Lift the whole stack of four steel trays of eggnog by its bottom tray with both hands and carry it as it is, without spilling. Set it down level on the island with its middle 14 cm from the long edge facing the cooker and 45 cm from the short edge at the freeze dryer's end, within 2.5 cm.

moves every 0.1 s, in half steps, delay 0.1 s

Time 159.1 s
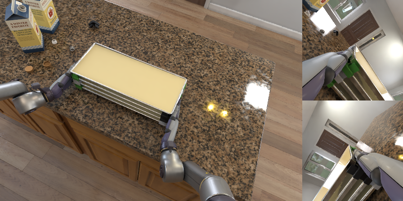C558 R520687354435499576575517564033t557616581i534660605m505670611r477663602 L445688386600501502502483401034t561386582i534340605m505330611r478338603

Rm499490510 Lm499509509r504530526
Rt497500502m499490510 Lm499509510
Rm499490510 Lt498501502m499509510r504531527
R463468510t497499502m499491510 Lt500501502m499509510
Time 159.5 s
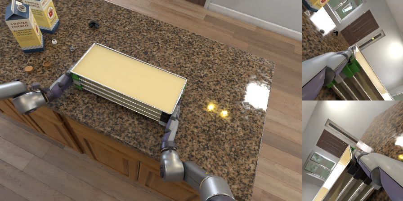C558 R520687354435499576575517564033t558615582i534660605m506670611r477663602 L445688387600500502502484401033t559385582i534340605m506330610r477337603

Rt498499502m499490510 L542466481t501501501m499509510r504531527
R464466508t497500502m499490510 L543466480m499509510r504531527
R464466508t496500502m499491510 L541466479m499509510r504531527
R465466506t496500502m499490511r504468527 L542468477t501501502m499509510r504532527
